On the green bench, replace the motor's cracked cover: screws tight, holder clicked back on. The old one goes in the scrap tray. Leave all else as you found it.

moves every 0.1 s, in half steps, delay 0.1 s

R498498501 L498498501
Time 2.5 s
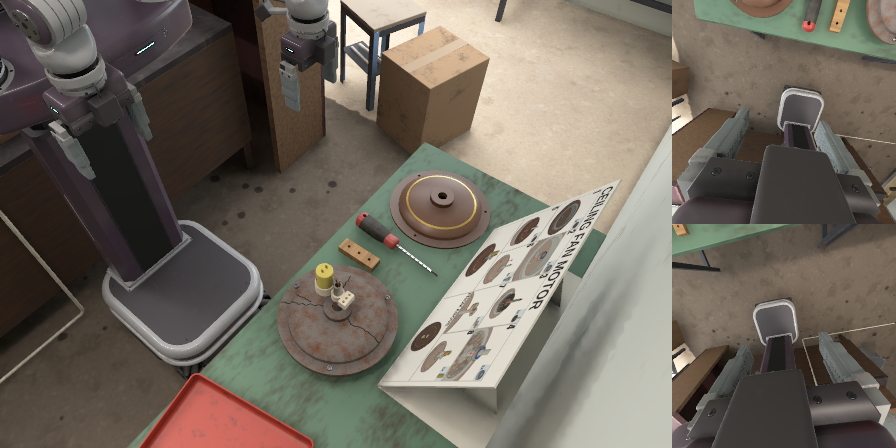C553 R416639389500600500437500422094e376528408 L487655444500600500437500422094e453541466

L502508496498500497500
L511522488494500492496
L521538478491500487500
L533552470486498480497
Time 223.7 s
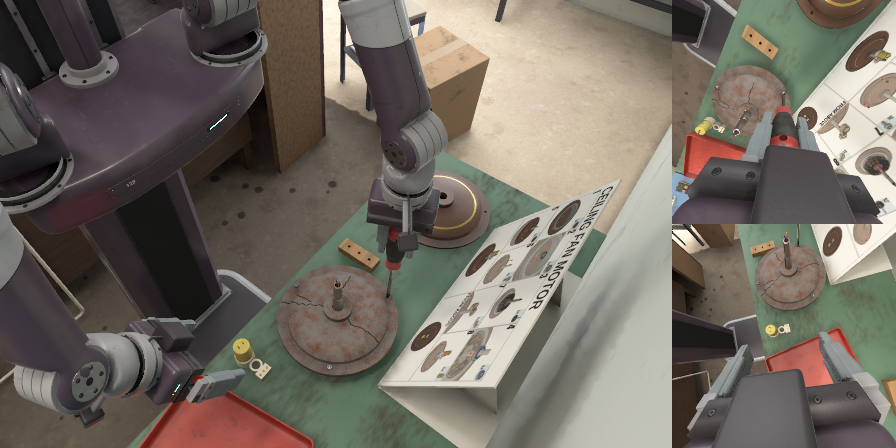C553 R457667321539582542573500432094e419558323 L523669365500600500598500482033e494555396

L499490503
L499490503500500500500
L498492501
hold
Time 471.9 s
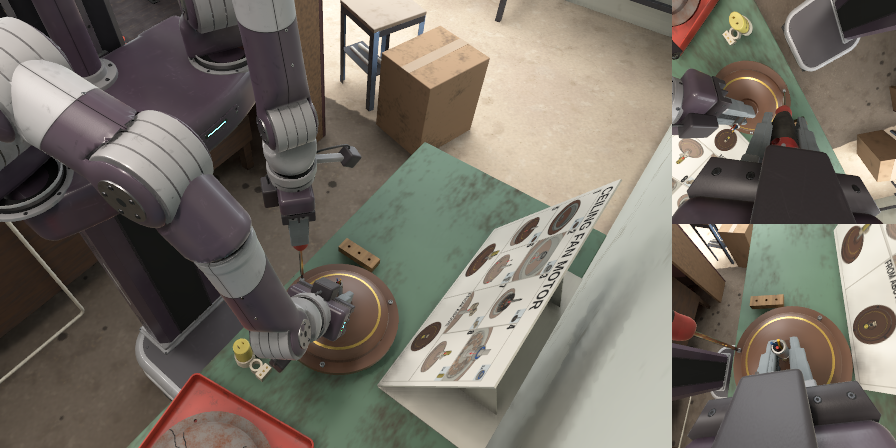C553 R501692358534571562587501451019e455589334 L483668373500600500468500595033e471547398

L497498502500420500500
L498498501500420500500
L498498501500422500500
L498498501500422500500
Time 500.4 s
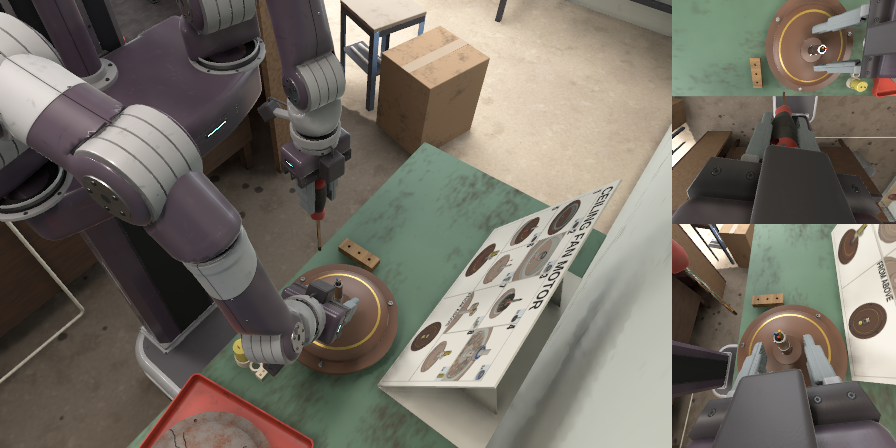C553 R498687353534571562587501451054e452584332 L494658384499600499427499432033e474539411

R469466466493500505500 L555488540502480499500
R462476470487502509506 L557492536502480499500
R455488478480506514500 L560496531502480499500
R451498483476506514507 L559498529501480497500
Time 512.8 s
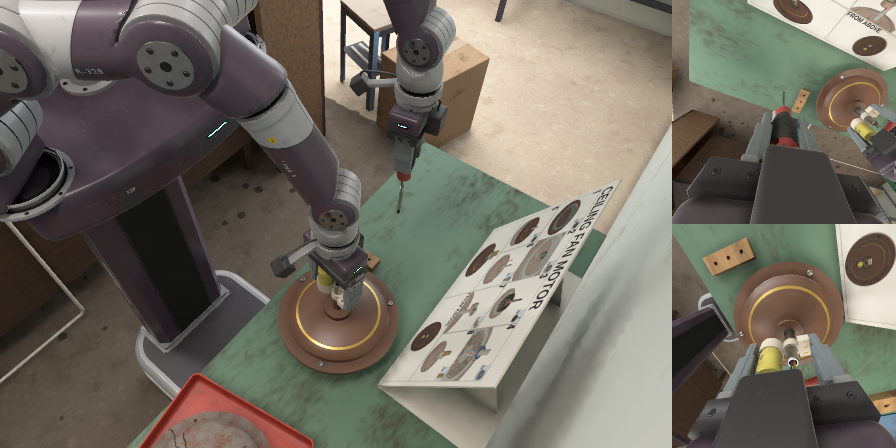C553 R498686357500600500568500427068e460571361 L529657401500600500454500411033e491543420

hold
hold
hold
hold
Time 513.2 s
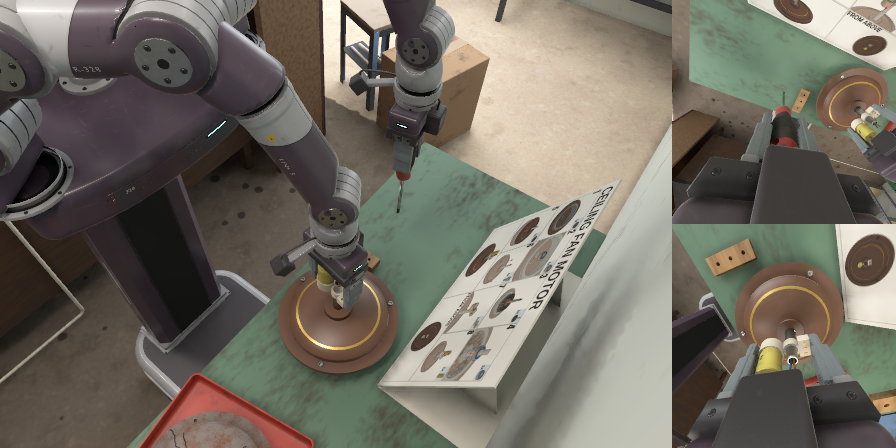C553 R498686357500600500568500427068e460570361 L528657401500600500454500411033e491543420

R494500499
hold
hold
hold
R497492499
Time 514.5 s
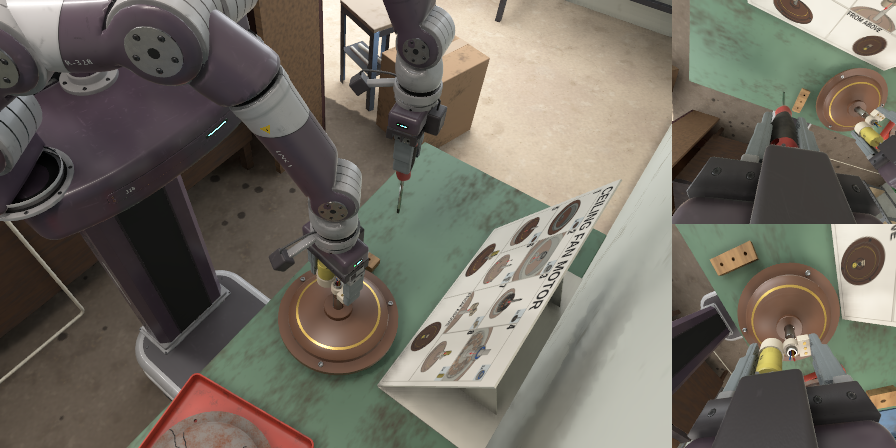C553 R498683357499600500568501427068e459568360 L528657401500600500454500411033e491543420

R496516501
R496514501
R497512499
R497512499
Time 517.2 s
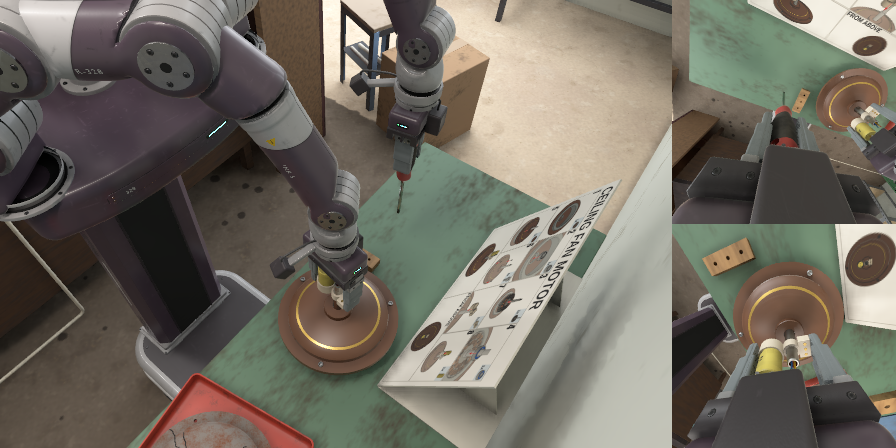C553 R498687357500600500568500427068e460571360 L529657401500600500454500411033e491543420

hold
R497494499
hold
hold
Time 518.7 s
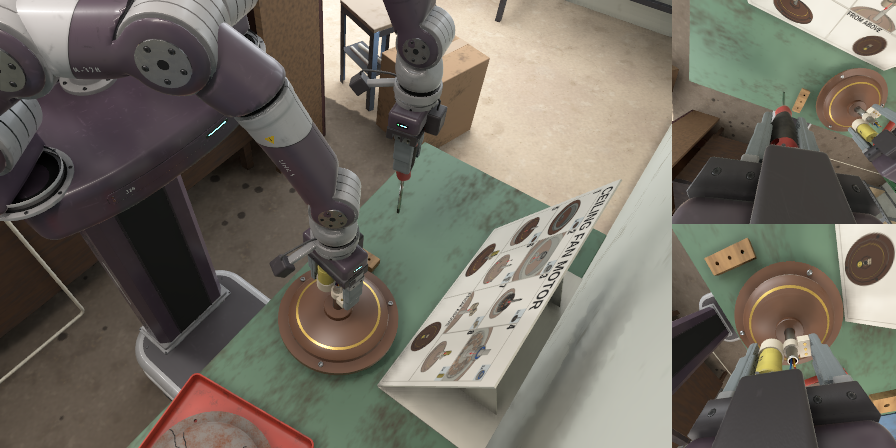C553 R498686357500600500568500427068e460570360 L528657401500600500454500411033e491543420

R497490499
R497482499
R497478499
R496480501
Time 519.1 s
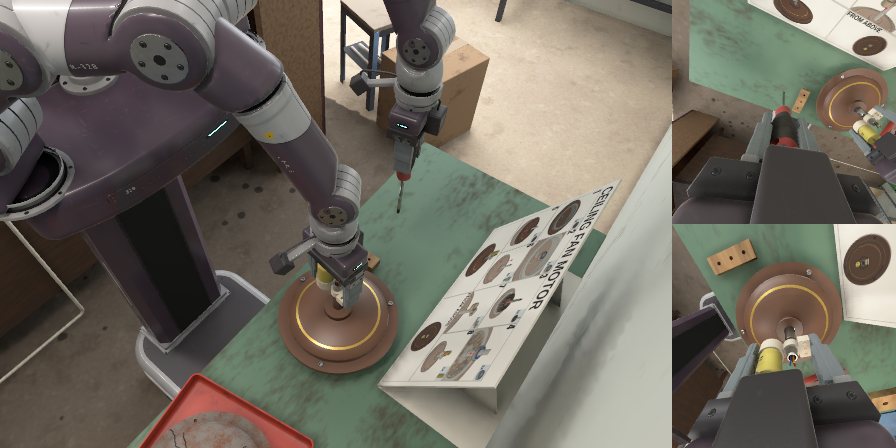C553 R498683357500600500568500427068e459568360 L529657401500600500454500411033e491543420

R497486499
hold
R497502499
R496510501
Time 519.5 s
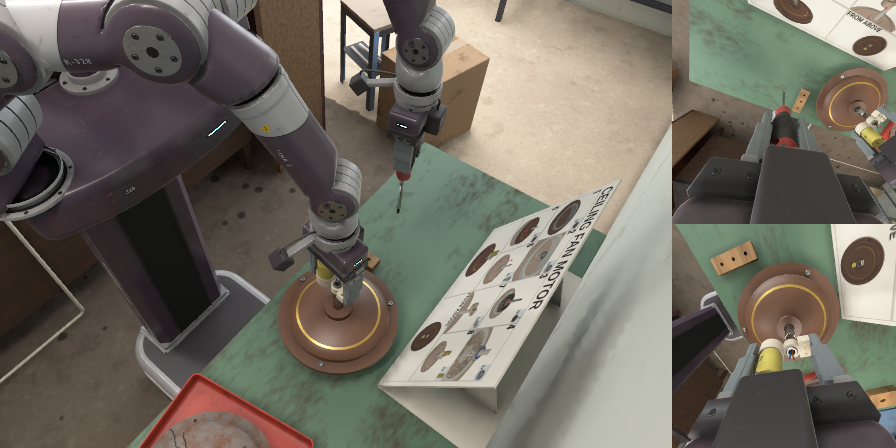C553 R498682357500600500568500427068e459567360 L528657401500600500454500411033e491543420

R496516501
R497518499
R497516499
R497512499
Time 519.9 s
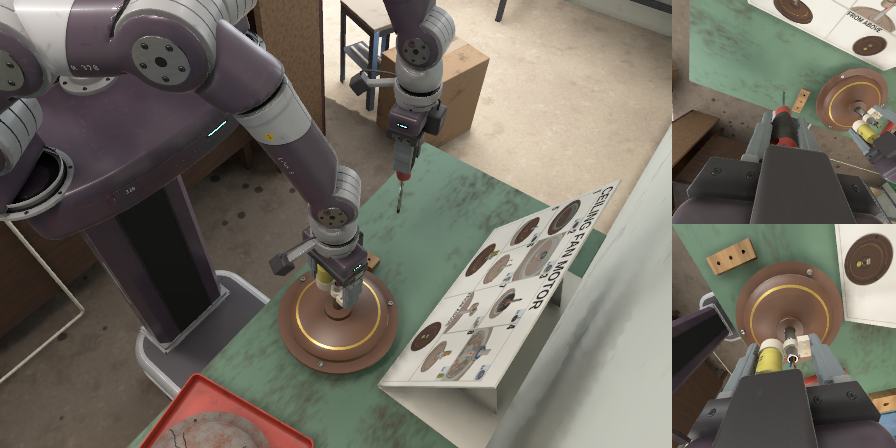C553 R498686357500600500568500427068e460570360 L529657401500600500454500411033e491543420

R496510501
R496510501
R496510501
R496512501
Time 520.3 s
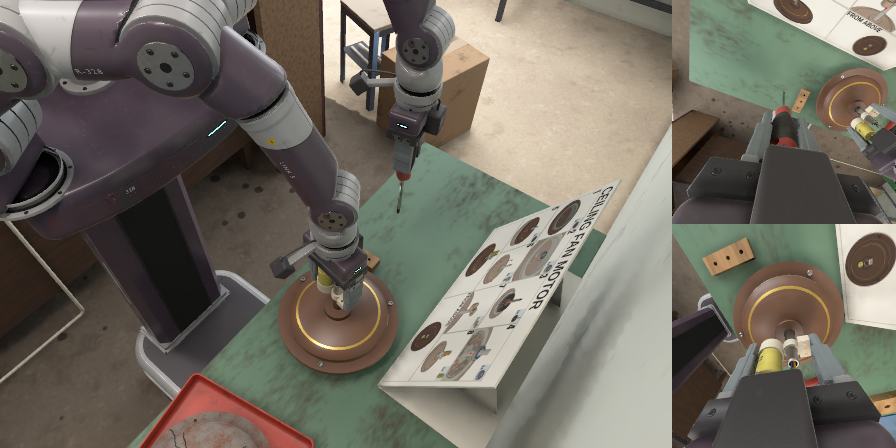C553 R498687357500600500568500427068e460571360 L528656402500600500454500411033e491543420

R494516499
R494518499
hold
R494520499
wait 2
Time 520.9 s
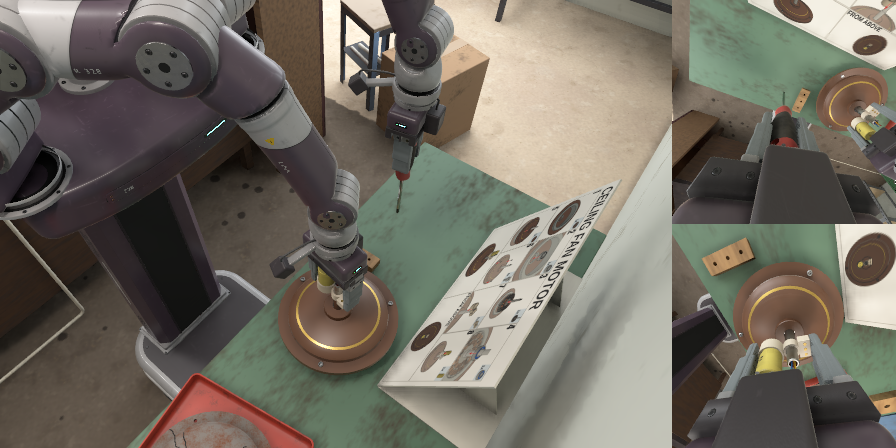C553 R498687357500600500568499427068e461572360 L528656402500600500454500411033e492543420

R494514499
R494512499
R494508499
R496504501
R496502501
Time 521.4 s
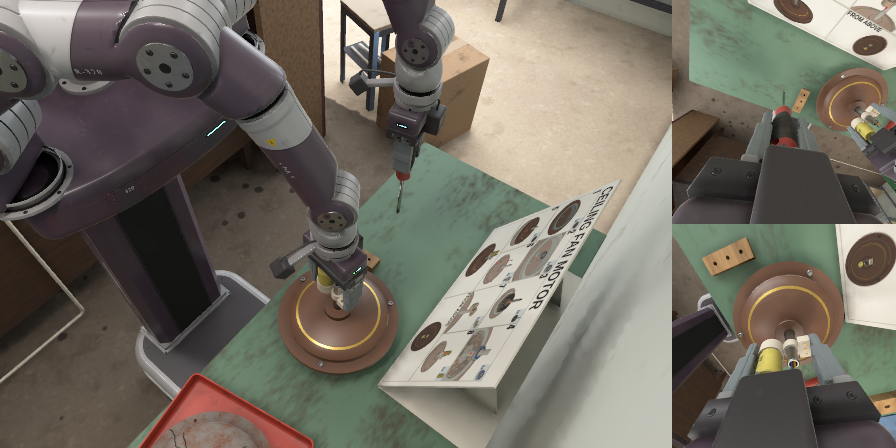C553 R498687357500600500568500427068e461571360 L528657401500600500454500411033e491543420

R496500501
R496498501
hold
hold
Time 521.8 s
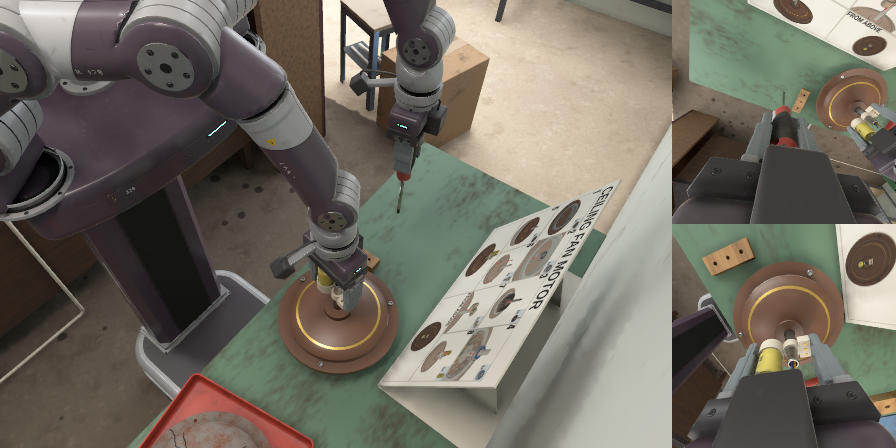C553 R498687357500600500568500427068e460571360 L529657401500600500454500411033e491543420

hold
hold
R496496501
hold
hold
R496498501
R496500501501500502522
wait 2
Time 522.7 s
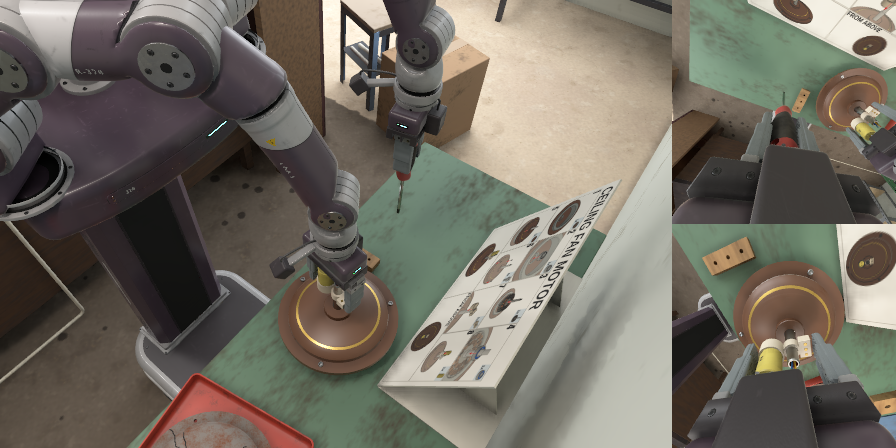C553 R498687357500600500568500427090e461571360 L528656401500600500454500411033e491543420

hold
hold
hold
hold
R496492501
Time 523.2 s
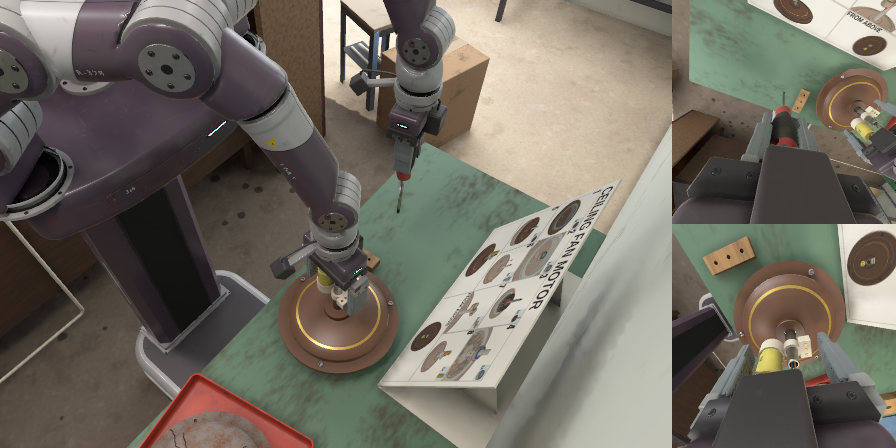C553 R498687357499600500568501427090e461572360 L528657401500600500454500411033e491543420

R496482501
R497472499
R497462499
R497444499
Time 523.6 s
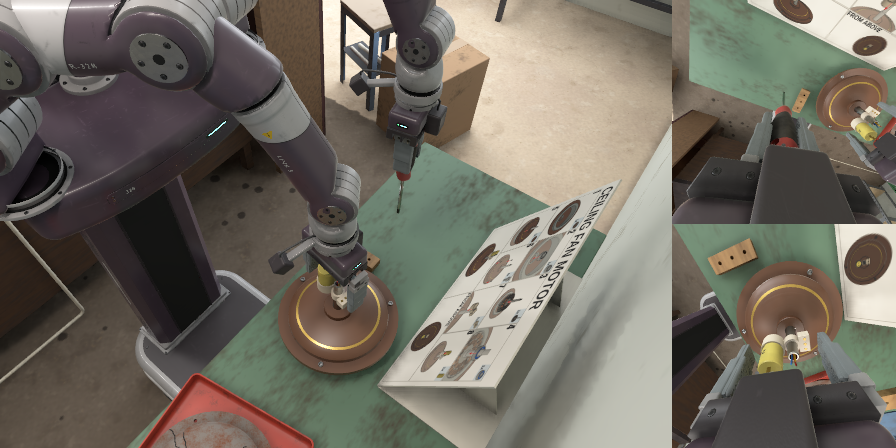C553 R498682357500600500568501427090e459567361 L528657401500600500454500411033e491543420

R496430501
R491428497
R482436488500500500504
R467452477500498500500
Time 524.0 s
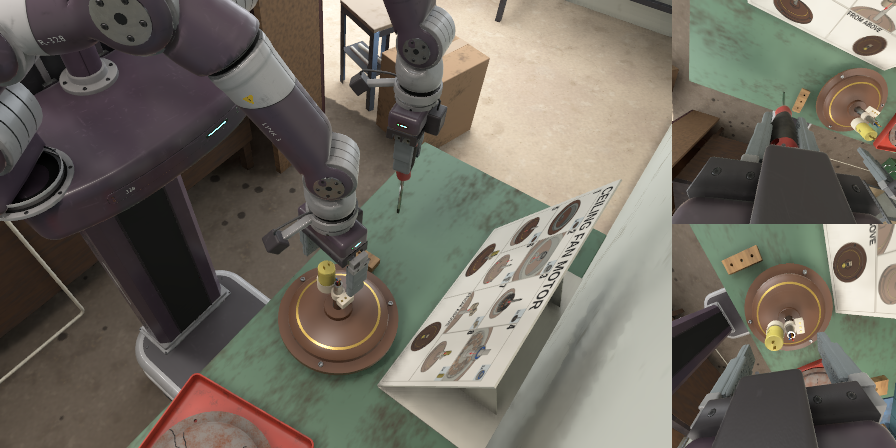C553 R497668356500600500568500427092e452557360 L528657401500600500454500411033e491543420

R452470465
R442480458501498502500
R436482457
R436486457498496501500
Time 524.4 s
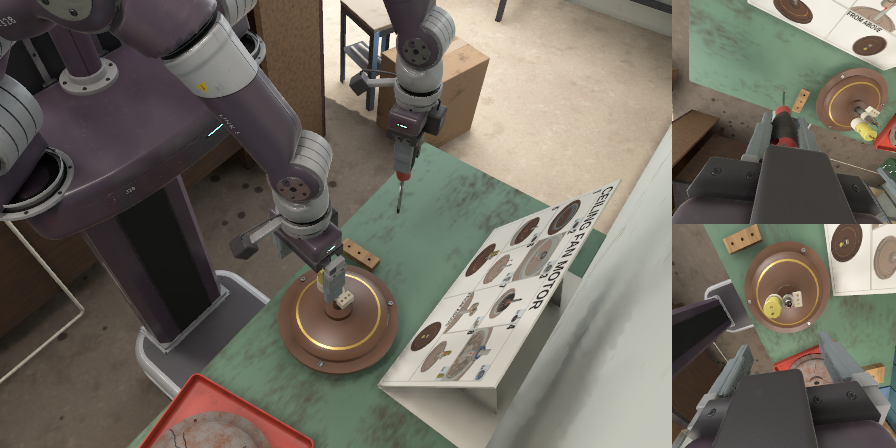C553 R486663348500600501569501428094e444550356 L528657401500600500454500411033e491543420

R434488458
R432488457498496501500
R433486456
R445486463
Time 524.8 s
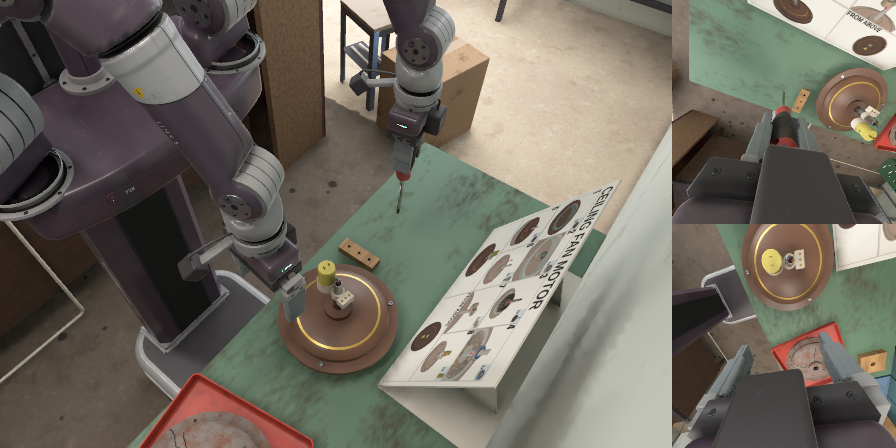C553 R472660339500600500571500429094e436544351 L528657401500600500454500411033e491543420

R460488474500498500500
R479494488
R492498496
R497498499499500503500
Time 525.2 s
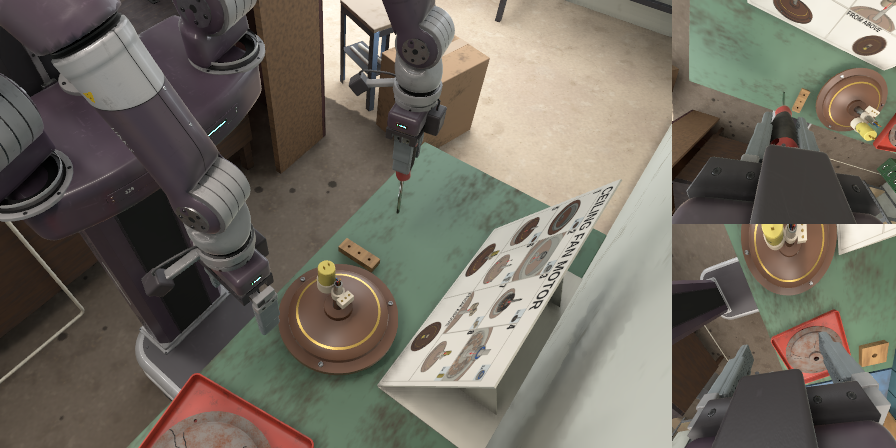C553 R467659336500600501571500430094e432543350 L528656401500600500454500411033e491543420

hold
hold
hold
hold
B497501500
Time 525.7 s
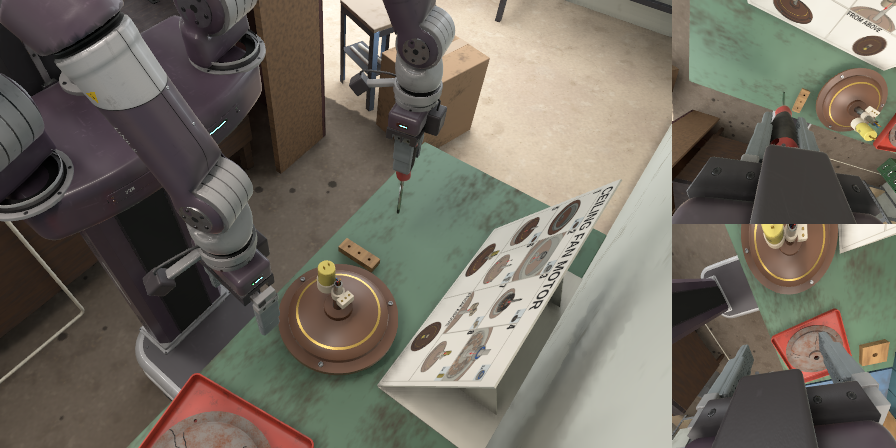C553 R467659336499600501571501430094e433543350 L528657401500600500454500411033e491543420

B489503500
B477505500
B464508500
B454511499
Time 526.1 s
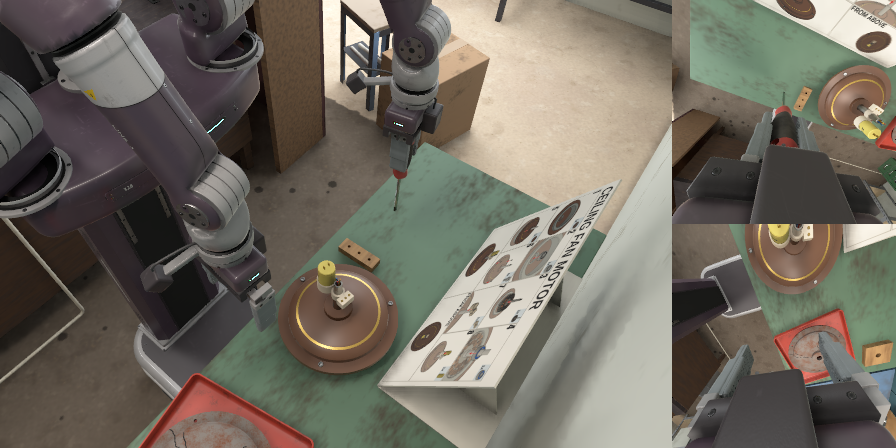C553 R464659340499600501571501430094e426542357 L525657406500600500454500411033e485543427

B446513499
B440514500
B437515500
B437516499
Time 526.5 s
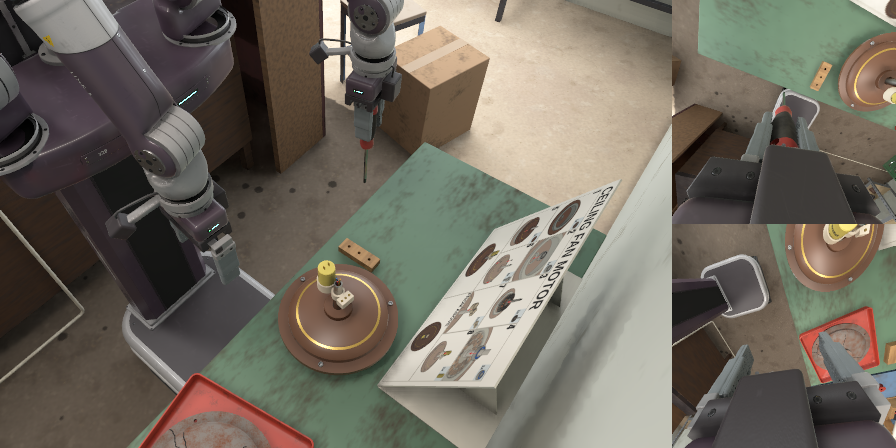C553 R448659361499600500571501430094e411542377 L509656426500600500454500411033e470543447

B440515499
B445513500
B452511500
B462509500
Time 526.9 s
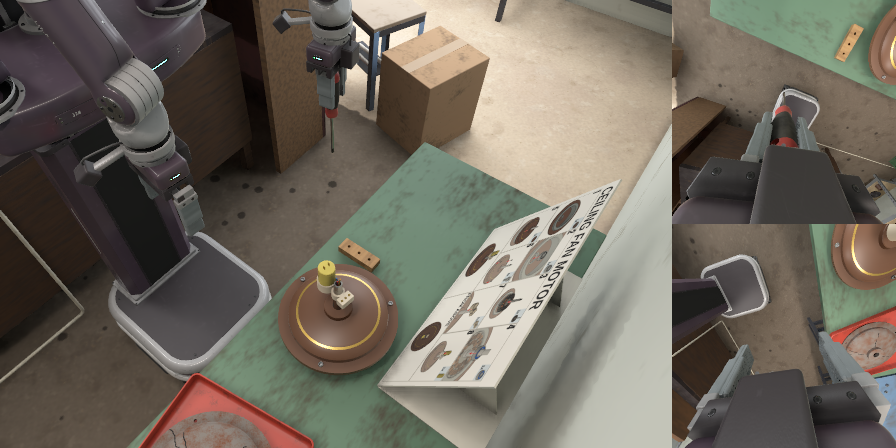C553 R432658381499600500571501430094e397543396 L494656446500600500454500411033e456543466

B474507500
B486504500
hold
hold
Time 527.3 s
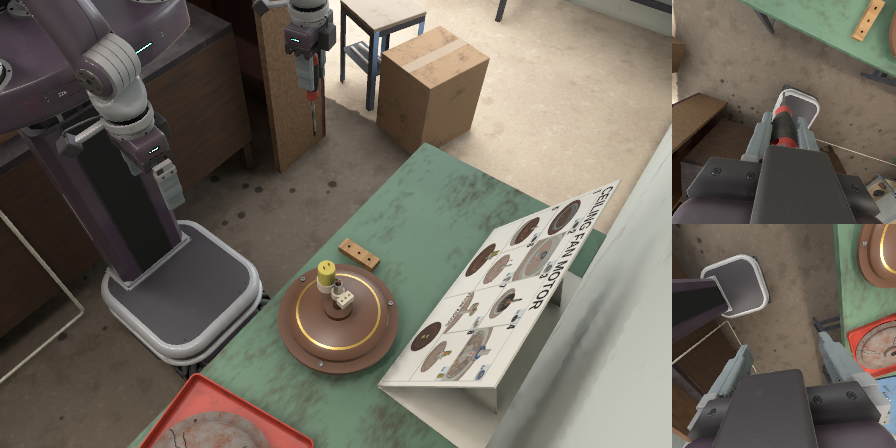C553 R426658389500600500571500430094e392543402 L487656454500600500454500411033e451543472

hold
hold
hold
hold
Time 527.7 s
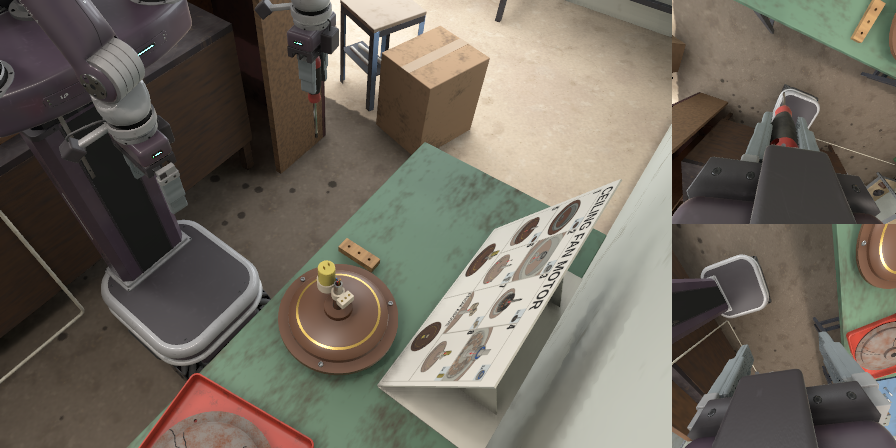C553 R427659388499600501571501430094e392543402 L488657453500600500454500411033e451543472

hold
hold
hold
hold
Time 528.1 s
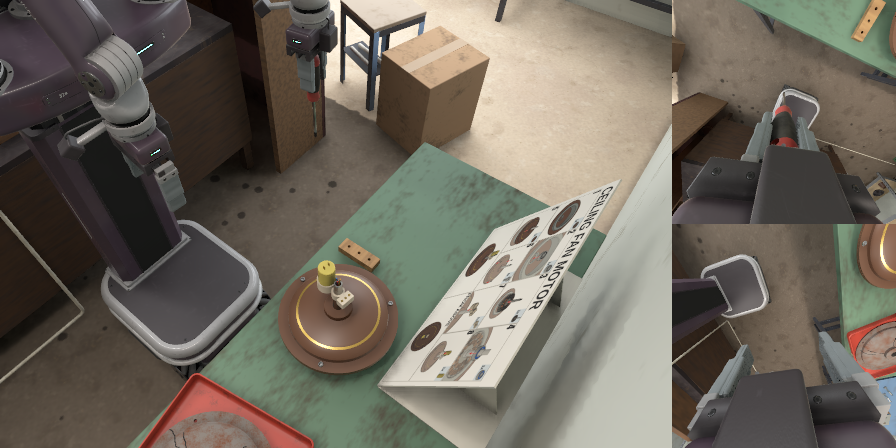C553 R427659388499600501571501430094e392543402 L488657453500600500454500411033e451543472

L504500495497500495500
L508504487494502487500
L516508481489504481500
L523512474486504476500
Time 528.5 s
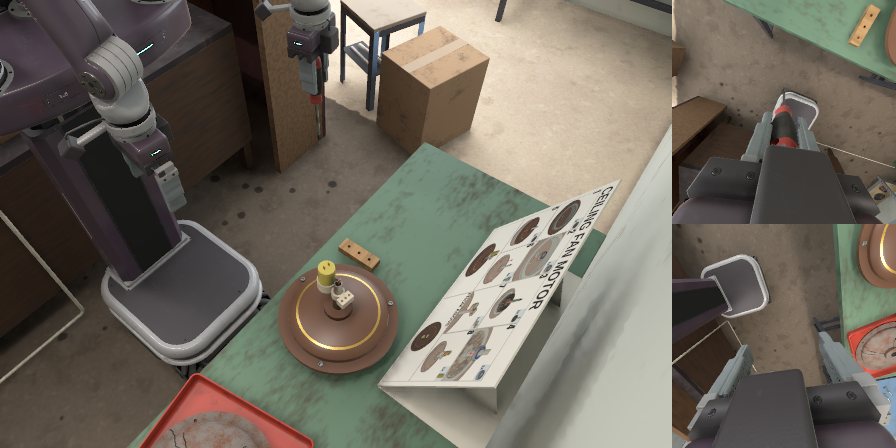C553 R426659388499600501571501430094e392543402 L490658452506600497453500412033e451543472

L527514469486504473500
L526514467486504473500
L525512470483506473500
L527512472483506473500
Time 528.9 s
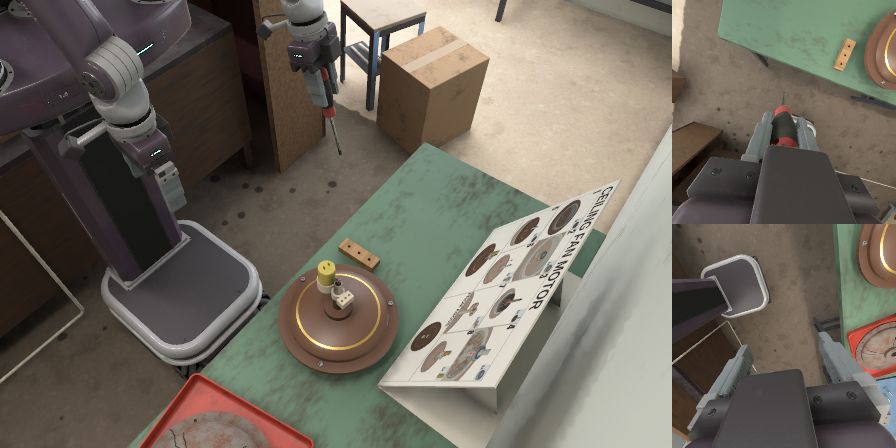C553 R426659388499600501571501430094e392543402 L496661445524596486450500413033e451546470

L527514469483504473500
L524516461484504474500
L520514466485506479500
L518512477489504484500
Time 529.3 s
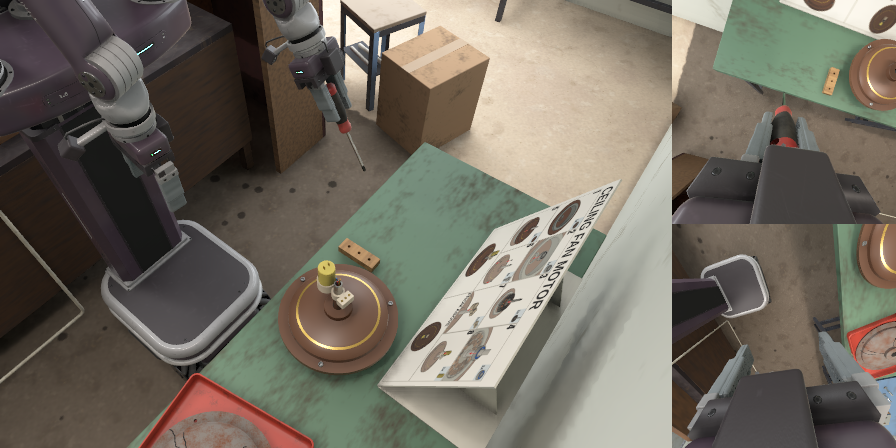C553 R426659388499600501571501430094e392543402 L502665438541588475448500415033e449555470

L521512485492500486500
L516512477491502484500
L515516462486506480500
L521520456482506478500
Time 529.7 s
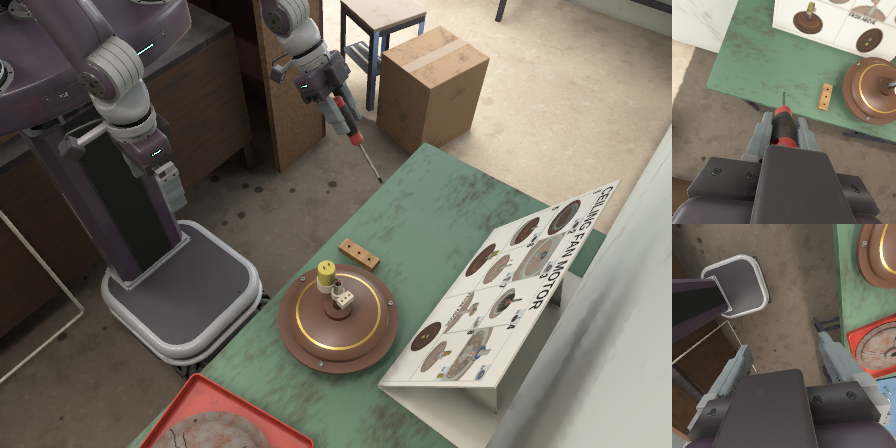C553 R427659388499600501571501430094e392543402 L506668433550581468446501416033e451560467

L523522457483506475500
L523526460482506474500
L520532462482506474500
L517534461482506474500
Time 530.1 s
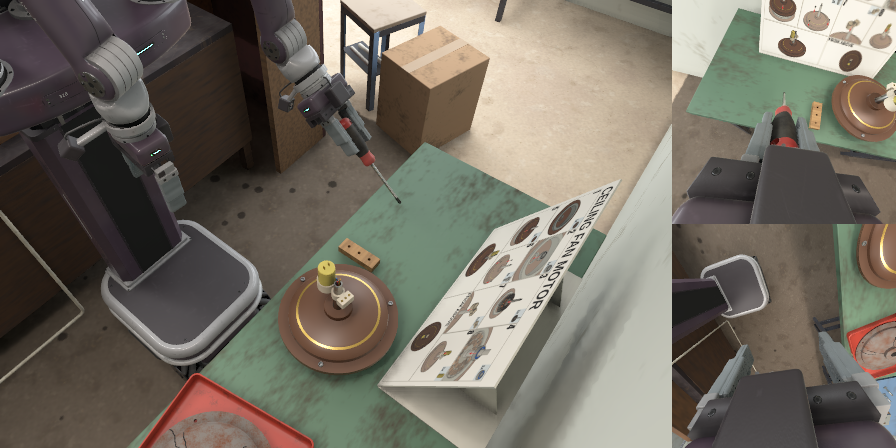C553 R426659388499600500571501430094e392543402 L512674424561566457442500418033e455573462

L514536461482506474500
L511538460480504475500
L511538460480504475500
L513540462482506474500
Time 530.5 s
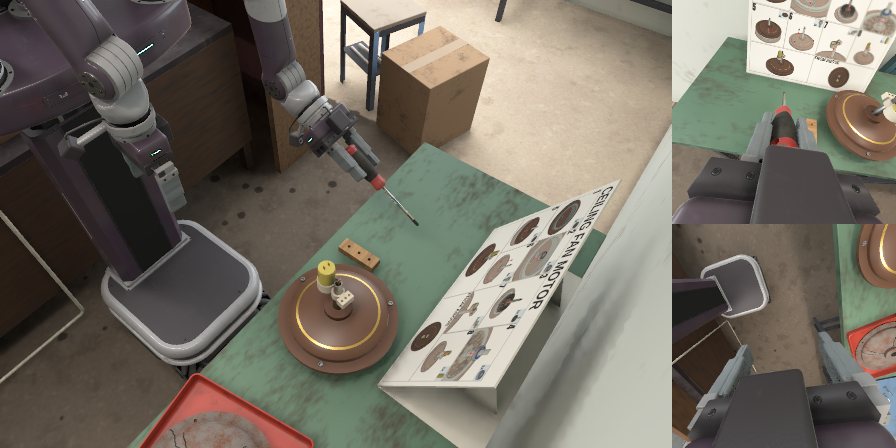C553 R426659388499600500571501430094e392543402 L515682415570547447440499420033e458591457

Re503500498 L512540465483506475500e476612512
L508544470481506477500
L507548478481508477500
L509558484481510477500
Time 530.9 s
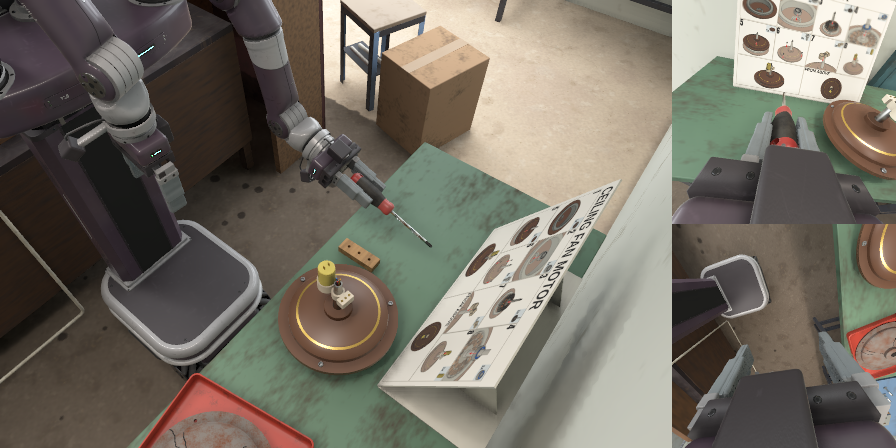C553 R426659388500600500571501430094e392542402 L518691407574527439436500423033e456615458

L505562487481508479500
L500560490483506483500
L499550496489504488500
L499538498495502493500
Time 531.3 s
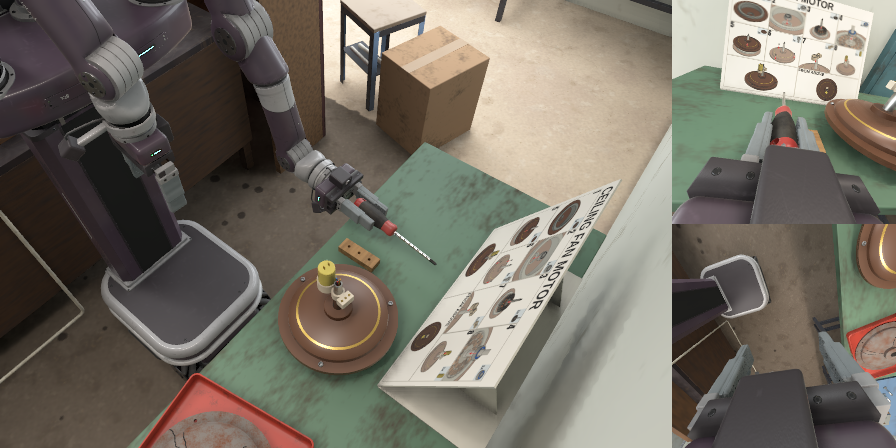C553 R427659388499600500571501430094e392542402 L520704404573508432432500426033e455638460

L498518501
hold
L498498501
hold
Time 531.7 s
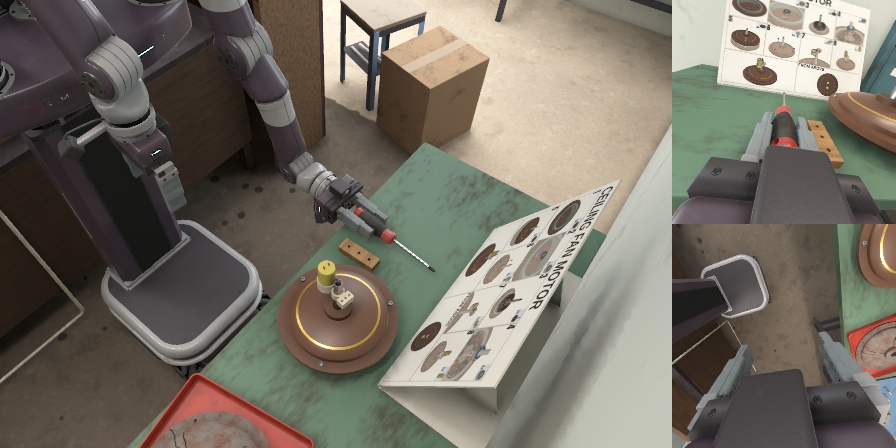C553 R426659388499600501571501430094e392542402 L520708404573506432432500427033e455642461

L497500500499500498500
hold
L498500501502500499500
L501504502505500497500
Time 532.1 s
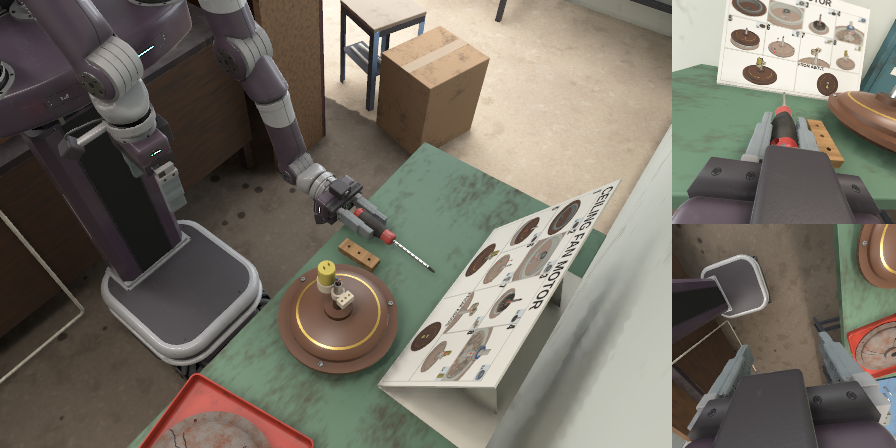C553 R426659388499600501571501430094e392542402 L520708404573505432432500427033e455642461

L501508502507500495500
L500506503509500496500
L500504503509500496500
L500504503508500497500
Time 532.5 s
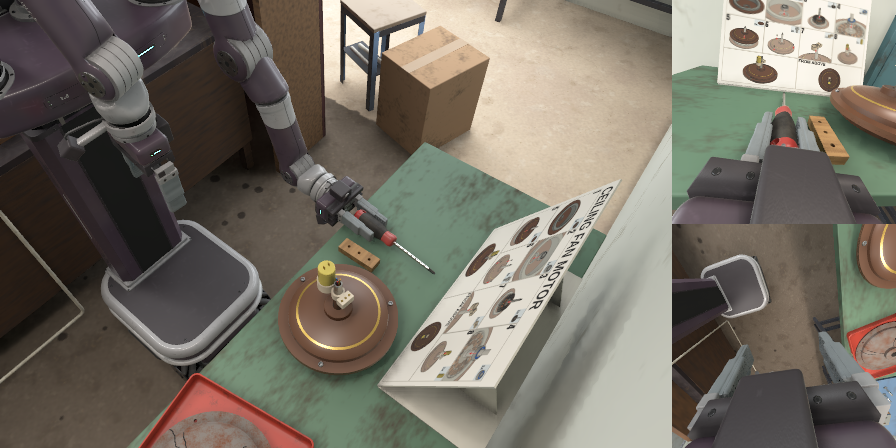C553 R426659388499600501571501430094e392542402 L521710404573507432432506427033e455643461

L498504501505500497500
L498500501503500498517
hold
hold
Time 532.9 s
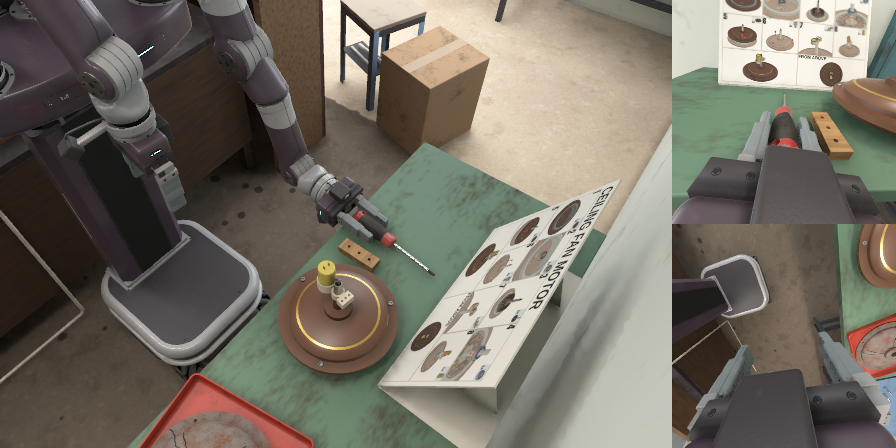C553 R426659388499600501571501430094e392542402 L521711405573508433432510427050e455643461

L497500500
hold
hold
hold
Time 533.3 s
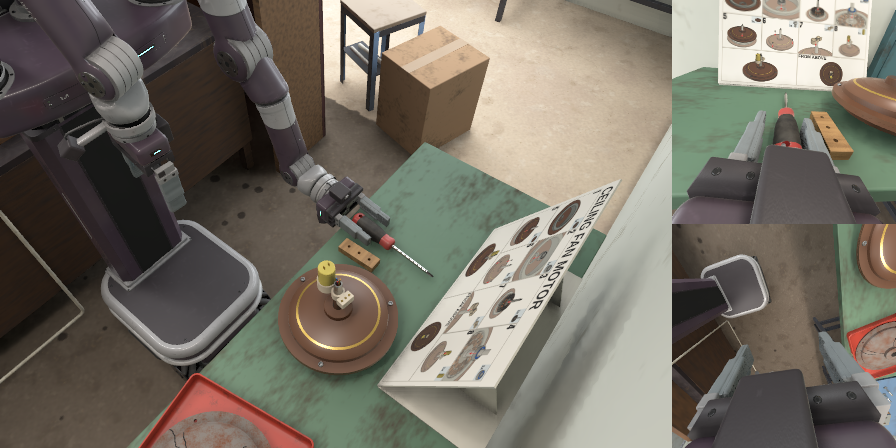C553 R426659388499600501571501430094e392542402 L521711404573508433432510427050e455644461

L494494502
L490492502
L482490510
L475488517
L468486527
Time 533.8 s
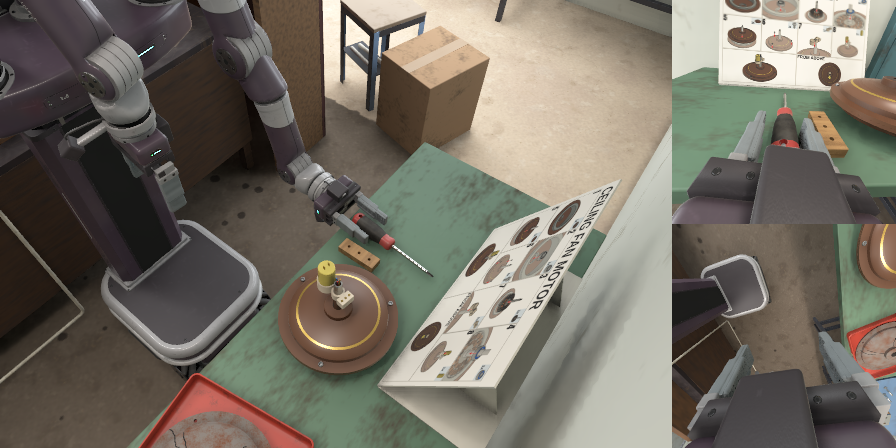C553 R426659388499600501571501430094e392542402 L518710406573509433432510427050e454641461

L460482537500500500503
L457476540498498504500
L457474540496498508504
L458472537494498512500
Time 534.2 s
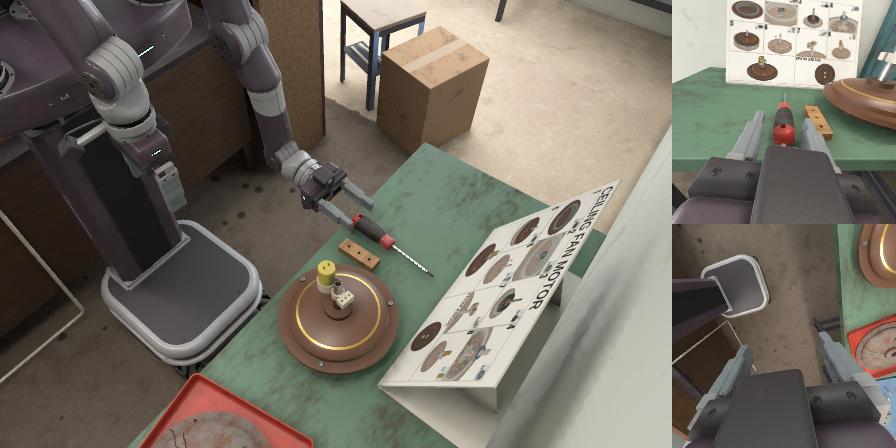C553 R426659388499600501571501430094e392542402 L510706413574510433432508427057e453632463

L459470536494498512510
Re502500499 L464466535499496513500e503442500
Re500500500 L465460534504496512511e513432494
L466456531508498511500
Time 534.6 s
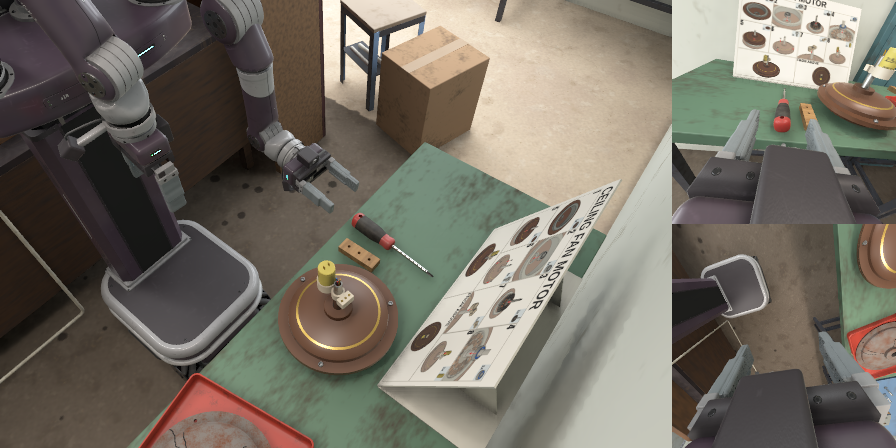C553 R426659388499600501571501430094e392542402 L502700421574517435434500425078e453620463

Re498502501 L466456531511498512511e518426490
L469454532511496512500
L472454529510496510505
L476464524507498510500
